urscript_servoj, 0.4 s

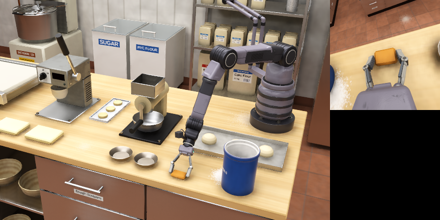R joints -13 77 83 -46 -34 -161, 579 220 916, 55 55 -63, 70 -71 -1, 56. Camera 1126 1331 1801, -36 -82 -45, -92 39 2
servoj([-0.2338, 1.3371, 1.4461, -0.7962, -0.6000, -2.8036])
rq_move(100)

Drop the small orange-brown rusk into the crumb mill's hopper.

rq_move(127)
